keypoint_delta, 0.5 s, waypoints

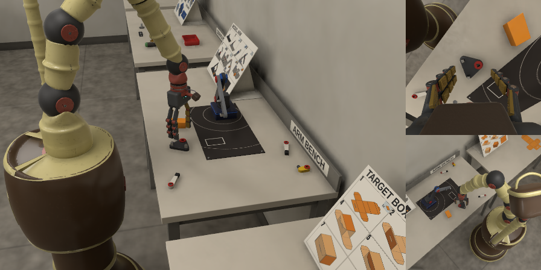R -88 825 1357, 2 100 -3, 52 1 85, 92. Base. Camera 901, 0 53 85, 100 0 0

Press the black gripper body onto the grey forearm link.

R499511492520502495470500518 B500500500
